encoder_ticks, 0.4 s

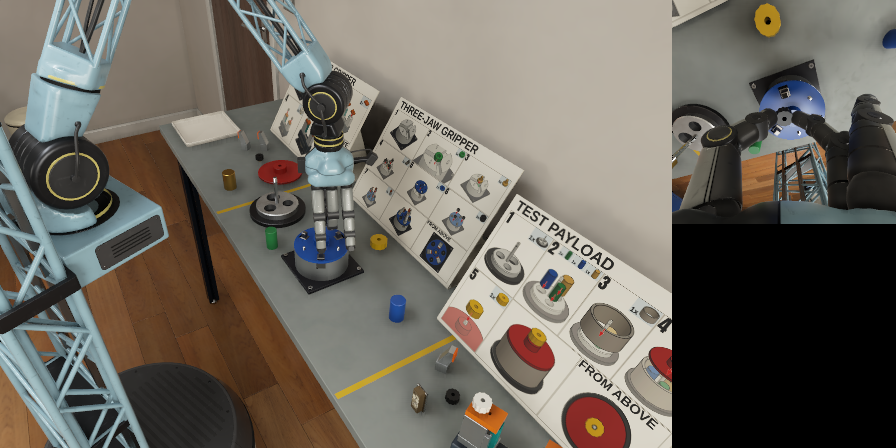R joints 6 26 -40 126 27 36 68, 446 -328 127, -1 -2 -100, -69 -73 2, 17, tips 0 -21 175, 30 102 174, 0 20 178, -30 95 177. Torso joints 537. Camera -240 -891 784, 62 49 -61, 63 -78 0
2111,2345,1589,3484,2359,2458,2821,17,0,-21,175,30,102,174,0,20,178,-30,95,177,537

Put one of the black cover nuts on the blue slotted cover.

2179,2375,1600,3471,2387,2446,2778,2,0,-8,170,30,108,170,0,-1,170,-30,95,176,537
